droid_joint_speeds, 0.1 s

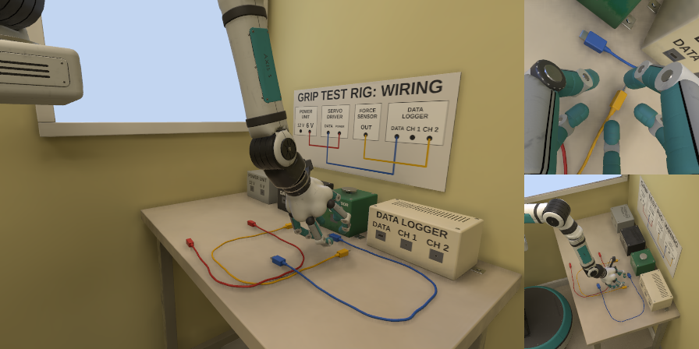R joints 35 65 102 -44 -31 122, 604 -278 66, 65 -3 -76, -29 -94 -21, 49, tips 0 -33 147, 31 -10 147, 19 27 147, -19 26 147, -31 -10 147. Torso joints 862. Camera 100 -670 315, 61 77 -20, 79 -62 1

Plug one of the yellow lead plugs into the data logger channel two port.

[0.06, 0.27, -0.48, -0.24, 0.16, 0.30, 0.73, 0.000, 0.030, 0.000, -0.030, 0.010, 0.000, -0.020, -0.030, 0.000, 0.020, -0.030, 0.000, 0.030, 0.010, 0.000, 0.000]
